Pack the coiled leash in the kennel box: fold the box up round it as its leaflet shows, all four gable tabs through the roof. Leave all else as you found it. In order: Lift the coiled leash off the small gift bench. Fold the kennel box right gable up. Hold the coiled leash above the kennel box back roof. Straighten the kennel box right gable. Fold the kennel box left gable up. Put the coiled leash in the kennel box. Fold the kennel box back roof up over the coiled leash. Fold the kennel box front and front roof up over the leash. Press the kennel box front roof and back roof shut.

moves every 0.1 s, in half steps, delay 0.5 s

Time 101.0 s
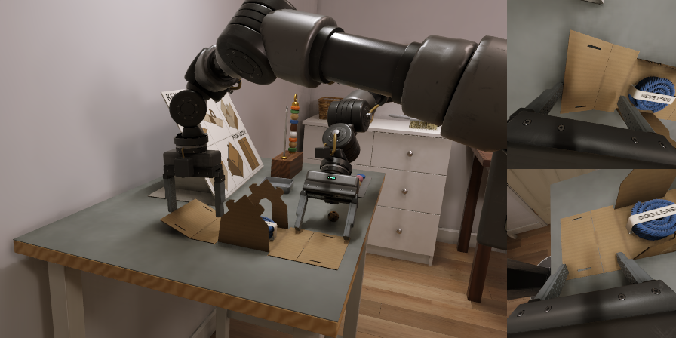C515 R539585446475574437407500537090e593510536 L475577453509600496593491463101e504492406

L503496497499500498500
hold
hold
hold
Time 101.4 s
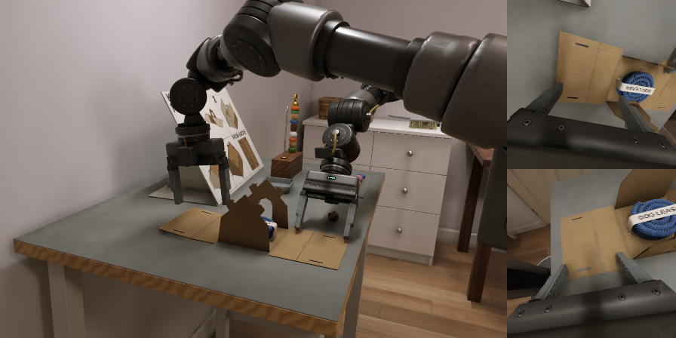C515 R539585446475574437407500537090e593510536 L478573453515599494592484464100e505490407

L483514507502500506500
L468530512504500511500
L460548514505500513500
L462556513505500513500
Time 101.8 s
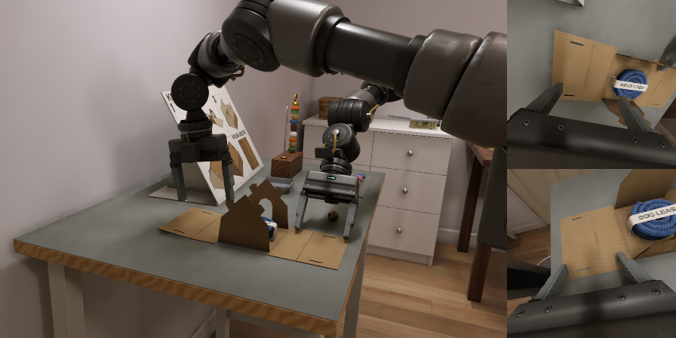C515 R539585446475574437407500537090e593510536 L480571452516599494591483463100e505488406

L473558508504500511500
L485550506503500507500
L496536501
L502520499501498502500
